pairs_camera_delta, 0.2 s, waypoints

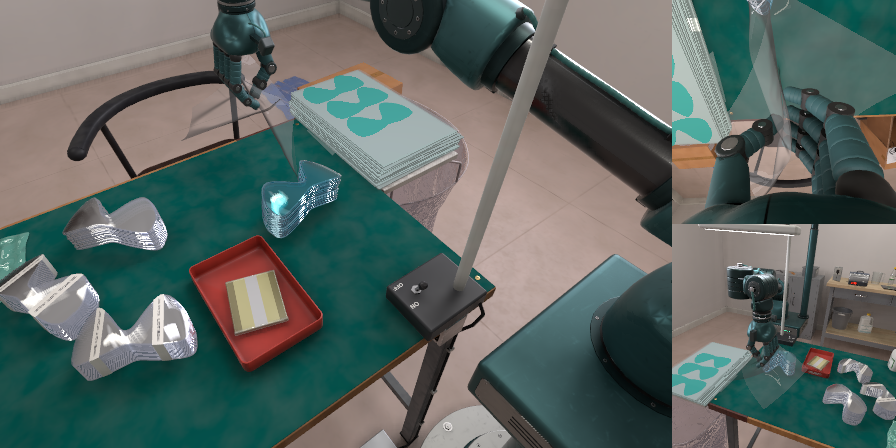R -160 -246 782, -1 70 71, -82 40 -40, 0, tips 0 -10 142, 35 7 146, 12 7 147, -12 6 147, -35 4 145. Camera 559, -1 -70 -72

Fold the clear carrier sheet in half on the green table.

position x=+14 y=-29 z=-11 rotation rx=+0.5 ry=+0.4 rz=-0.4 thumb thumb_x=+0 thumb_y=-1 thumb_z=+1 index index_x=+0 index_y=+1 index_z=+1 middle middle_x=+0 middle_y=-2 middle_z=-1 ring ring_x=+0 ring_y=-3 ring_z=-1 little little_x=+0 little_y=+1 little_z=+1
